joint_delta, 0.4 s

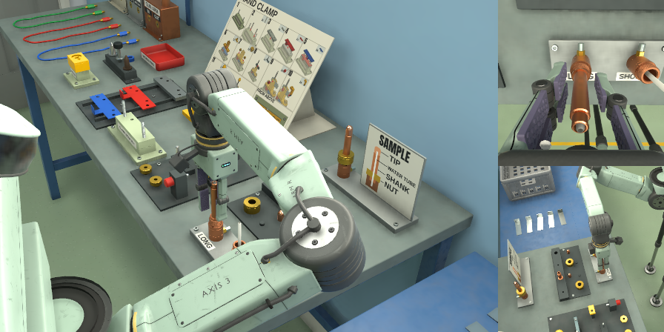R joints 11 113 -77 108 -64 95 -92, 522 326 954, 0 0 -100, 21 -98 0, 32. Torso joints 590. Base. Camera 283 -483 1633, 29 77 -57, 94 -35 1

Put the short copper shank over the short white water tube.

R498518524476522525492500 B500500500
